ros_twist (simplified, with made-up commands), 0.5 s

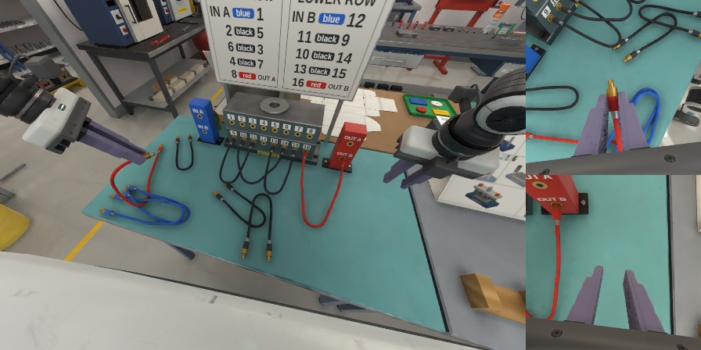R 464 -276 1009, 27 -8 -96, -28 -96 0, 30. L 394 374 1050, 25 -42 -87, -86 -52 0, 15. Base. Head 10 52. Camera 144 13 1367, 61 11 -79, 17 -98 0

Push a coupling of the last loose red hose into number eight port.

right_twist: {linear: {x: 0.000, y: 0.000, z: 0.000}, angular: {x: 0.00, y: 0.00, z: 0.00}}
right_gripper: {position: 0.030}
left_twist: {linear: {x: -0.038, y: 0.020, z: 0.031}, angular: {x: -0.01, y: -0.01, z: -0.08}}
left_gripper: {position: 0.000}
cmd_vel: {linear: {x: 0.000, y: 0.000}, angular: {z: 0.000}}
head: {pan: 0.00, tilt: 0.00}
